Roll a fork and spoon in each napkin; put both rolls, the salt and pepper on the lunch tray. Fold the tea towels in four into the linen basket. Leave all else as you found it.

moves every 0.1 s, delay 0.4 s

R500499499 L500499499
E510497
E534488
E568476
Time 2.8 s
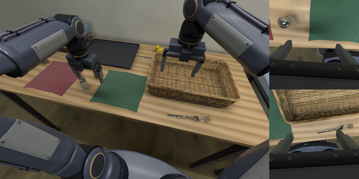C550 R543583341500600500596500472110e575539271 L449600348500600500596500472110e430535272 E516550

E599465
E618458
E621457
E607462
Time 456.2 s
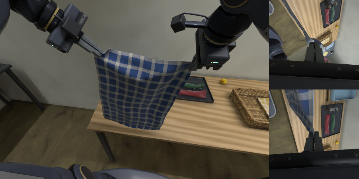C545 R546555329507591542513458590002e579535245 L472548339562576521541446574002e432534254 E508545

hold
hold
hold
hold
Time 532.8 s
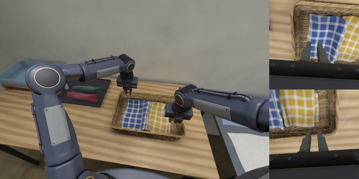C545 R545640331503599514599500484016e571536265 L494638378501600509599500484016e436562321 E508545

R468518512 L528519507499502500500
R468518512499501501500 L528520507498502500500
R468518512499501501492 L529521507498501500492
R469517512499502501500 L528521507499501500500
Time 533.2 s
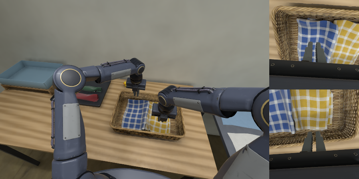C545 R532648337503599512598500482008e561539278 L506647381501600507598500482007e446570328 E508545

R471517510 L525519505499501501500
R481519505 L517520503
R495520501 L508520500
R502520499 L502519499
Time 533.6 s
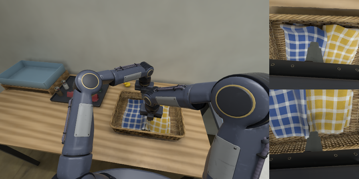C545 R520655342502599511598500480000e553543286 L516654384501600504598500480000e455577333 E508545

R503519498 L501518498
R503514499 L502515499
R503510499 L503510499
R503508498 L504508498
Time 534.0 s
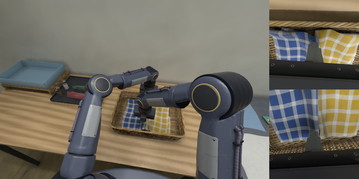C545 R514663344502599510598500479000e546548294 L523663386500600503598501479000e463584335 E508545

R503508498 L503508498
R503509499 L503508499
R502509499 L503508499
R502508499 L503508499
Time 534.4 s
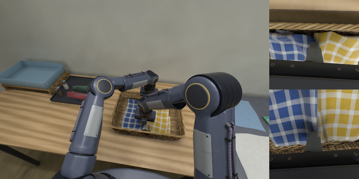C545 R515670344502599511598500479000e544551297 L524670385500600503598501479000e465588336 E508545

R503507498 L502508499
R502505498 L501505499
hold
hold
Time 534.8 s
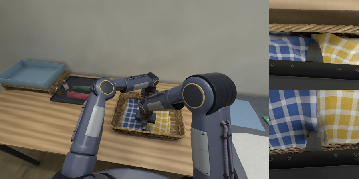C545 R516674344502599510598500479000e543553299 L525674385500600503598501479000e466590337 E508545

hold
hold
hold
R498500500 L498501499e496504502
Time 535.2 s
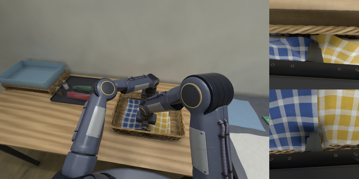C545 R517675344502599511598500479000e543554300 L526675385500600503598501479000e467591337 E508545

R496502500 L496503499
R496503500 L495504499
R496503500 L496504499
R497503500 L497504500
R497504499 L497505500
L498504499
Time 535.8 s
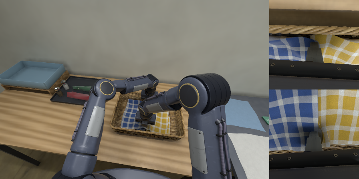C545 R516677344502599510598500479000e542554300 L525676385500600503598501479000e466592338 E508545

L499502499
hold
R500500499
R500499499 L500499499
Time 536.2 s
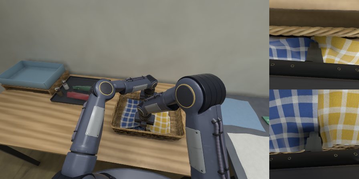C545 R514678344502599510598500479000e540556301 L523678386500600503598501479000e465592338 E508545

R500494499 L499493499
R499488499 L499487499
R498484499 L499484499
R497484499 L497484500
R487487501 L487487501
R476490503 L476490503
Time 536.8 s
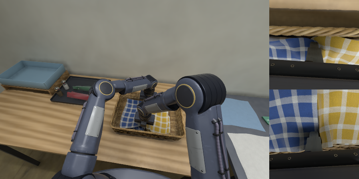C545 R514677344502599510598500479000e540555301 L523677386500600503598501479000e464592338 E508545

R470491504 L470491504
R470492504 L470493503
R474497504500499500500 L473497502
R480503503500498500500 L476502503500499500500e481502500
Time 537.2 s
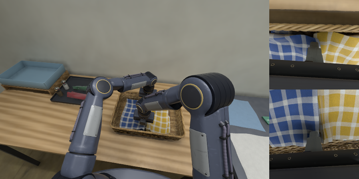C545 R510671345502599511598501479000e539553298 L519671386500600503598501479000e459587337 E508545

R481505503500498500500 L478504504500498500500
R480505502500498500500 L478505503500497500500
R480505502500498500500 L478505502500497500500
R483505502501498500500 L479506502
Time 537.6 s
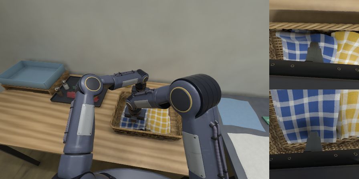C545 R499669347502599510598500480000e533555299 L507669388500600503598500479000e451585336 E508545

R489506501 L487507501500499500500
R496508499 L495508500
R500509499 L499509499
R500509499 L500509499
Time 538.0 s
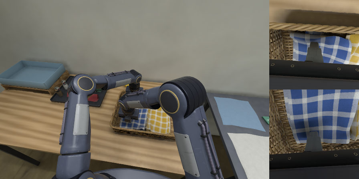C545 R491671348502599510598500483000e529558300 L499671390500600503599500483000e446584336 E508545

R499509500 L499509499
R500509499 L499508500
R501505499 L499505499
L500501499
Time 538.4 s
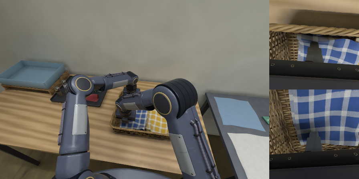C545 R488674348502599511599500484000e526561301 L495675390501600503599500484000e444586336 E508545

hold
hold
hold
hold
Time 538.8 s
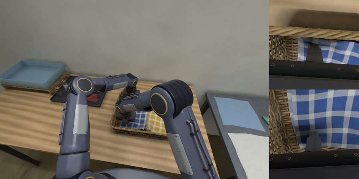C545 R488678348502599511599500484000e525563303 L495678390501600503599500484000e444587337 E508545

L501500499
L502500499
hold
hold
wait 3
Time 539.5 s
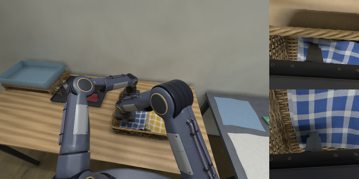C545 R488678349502599511599500484000e525563303 L495678390500600503599500484000e444588337 E508545

R501502499 L501501499
R501503499 L501502499
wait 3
R498502499 L498501499
R495502500 L495501500
R493502500 L493501500
R493502500 L493501500
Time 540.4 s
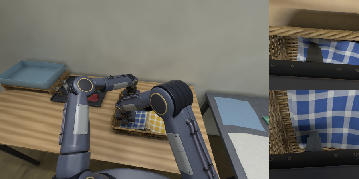C545 R488678349502599511599500484000e525563303 L495678390500600503599500484000e444588337 E508545

R493502500 L493501500
R493502500 L493501501
R493502500 L493501501
R493502500 L493501500
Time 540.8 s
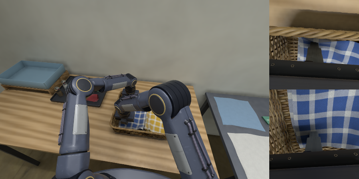C545 R486678349502599511599500484000e523564303 L493678391501600503599500484000e443588337 E508545

R495502499
L498501499
hold
hold
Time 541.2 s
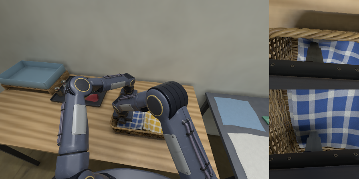C545 R483678350502599511599500484000e522565303 L490678391501600503599500484000e441587336 E508545

R500491498 L500489499
R501479499 L500478499e497493496
R501472499 L502472499
R502471499 L502472498
R502471499 L503471498
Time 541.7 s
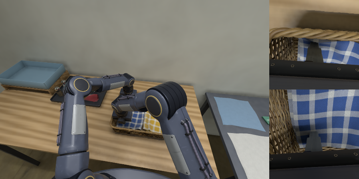C545 R483678350502599511599500484000e521565303 L490678391501600503599500484000e441587336 E508545

R504473497500500500514 L500473497500500500514
R516475492500500500509 L492474492501500500509
R530477486501500500516 L484475486502500500516
R537477483502500500500 L479475483503500500500
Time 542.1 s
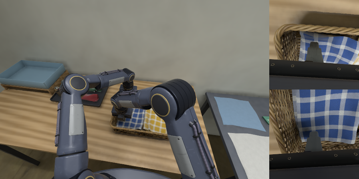C545 R483666350502599511599500484000e526558299 L490666391501600503599500484000e440581333 E508545

R538476482502500499510 L478474483503500500510
R538476482502500499500 L478473483503500499500e476479478
R537477483502500499508 L478474483503500499510
R537477484 L478474482502500500500
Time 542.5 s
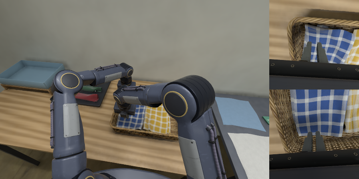C545 R492656346502599512599500484013e535549291 L485655387501600506599500484010e434571327 E508545

R537477484501500500508 L479474482502500500508
R537477483502500500500 L479474483502500500500
R537477483502500499507 L478476482502500500506
R538481483 L477480478503500500500
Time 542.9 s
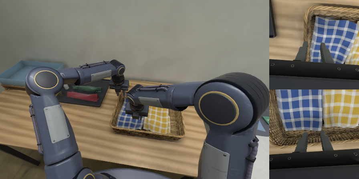C545 R507646339503599515599500484032e548540280 L476645381502599510599500484032e425562316 E508545

R542484482500500500507 L473483474503500499507
R543487481 L473485471502500499500
R543487482499500499506 L473485471502500500507
R543486483 L473485471502500500500
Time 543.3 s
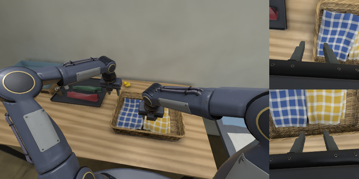C545 R521637333502598518599500484047e559536271 L467635374502599513599500484046e420556307 E508545

R542486483500500500507 L472486471502500500507
R542486483 L472486472503500500500
R543486482500500499507 L472485471503500500506
R543486482 L472485471502500499500
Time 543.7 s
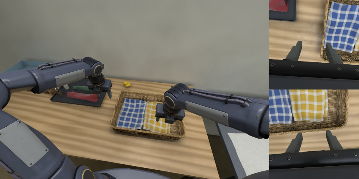C545 R541630325503598517599500484060e575535253 L454628362503598518599500484060e416544283 E508545

R542486483500500500506 L472485472502500499507
R543486483500501500500 L471485471503500500500
R539487483 L474487472502500500500
R524491489 L484492482501500500500e521497482
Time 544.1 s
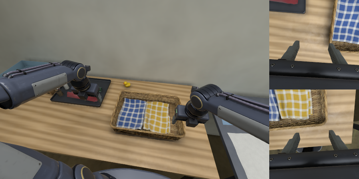C545 R557625319502598518599500484074e581536241 L443623351503597522599501484073e421538267 E508545

R508497497 L494497494
R500500501
hold
L500500499
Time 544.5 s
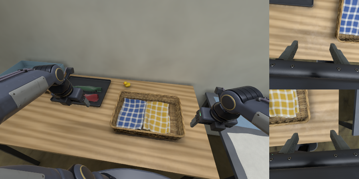C545 R576619311502598518599501484080e586540226 L431616339504596526599500484080e436534250 E508545

hold
hold
hold
hold
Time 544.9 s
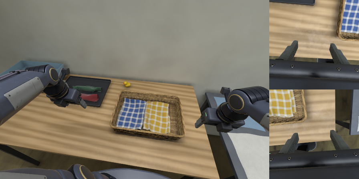C545 R577619311503598517599500484080e586540226 L430616338504597526599500484080e437534249 E508545

hold
hold
hold
hold
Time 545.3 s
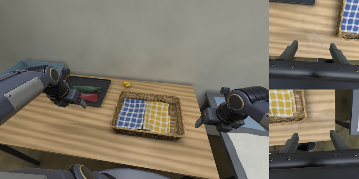C545 R577619311503598518599500484080e586540226 L430616338504597526599500484080e437534250 E508545

hold
hold
hold
hold
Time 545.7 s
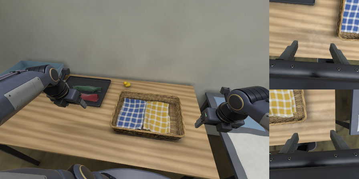C545 R577619311503598518599500484080e586540226 L430616338504597526599500484080e437534250 E508545

done
